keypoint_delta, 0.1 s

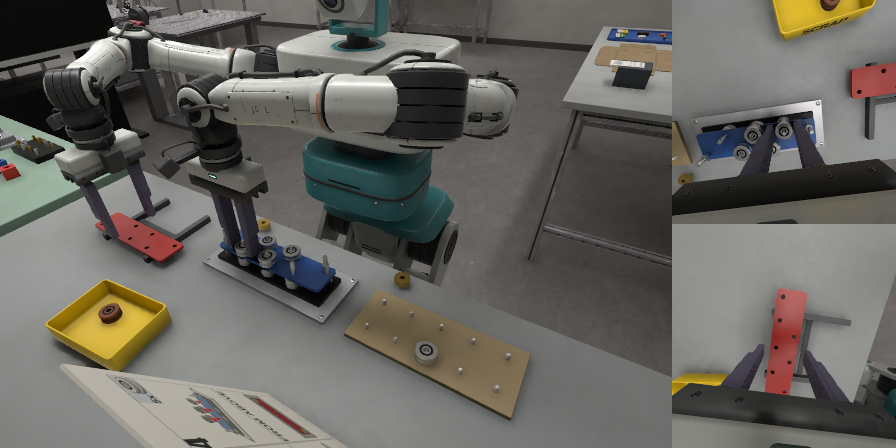R -429 436 626, 0 100 0, 55 0 83, 72. L -186 434 536, 1 100 1, -83 0 56, 36. Base. Camera 492, -3 60 80, 100 5 0

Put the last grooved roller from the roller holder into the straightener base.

R500500500 L507476495 B500500500
